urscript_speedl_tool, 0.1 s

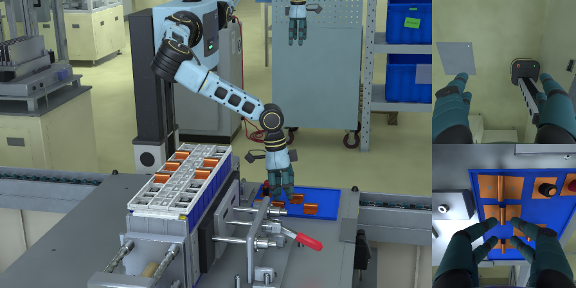R 165 687 1544, 15 99 -4, 25 0 97, 20, tips 18 -18 130, 19 18 131, -19 18 131, -19 -18 131. L 304 397 2350, 0 100 0, -25 0 -97, 112, tips 19 66 131, 19 -66 131, -19 -66 131, -19 66 131. Base. Camera 734, -1 33 94, 100 3 0

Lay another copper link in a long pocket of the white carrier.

speedl(in_tool([0.004, -0.007, 0.037, 0.00, 0.00, 0.00]), a=5) # right
rq_move(210) # right
set_thumb([0.000, 0.000, 0.000]) # right
set_index([0.000, 0.000, 0.000]) # right
set_middle([0.000, 0.000, 0.000]) # right
set_ring([0.000, 0.000, 0.000]) # right
speedl(in_tool([0.000, 0.000, 0.000, 0.00, 0.00, 0.00]), a=5) # left
rq_move(0) # left
set_thumb([0.000, 0.000, 0.000]) # left
set_index([0.000, 0.000, 0.000]) # left
set_middle([0.000, 0.000, 0.000]) # left
set_ring([0.000, 0.000, 0.000]) # left
set_base([0.000, 0.000, 0.00])
